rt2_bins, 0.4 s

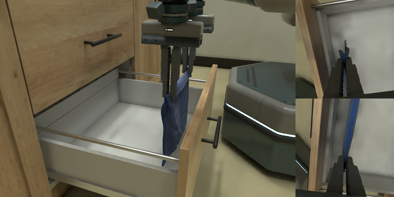R 405 250 337, 0 0 -100, 100 0 0, 6. L 410 451 337, 0 0 -100, 100 0 0, 7. Camera 279 958 558, 32 -85 -42, -94 -35 0

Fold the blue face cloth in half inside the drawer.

0 128 129 128 128 128 128 242 128 128 129 128 128 128 242
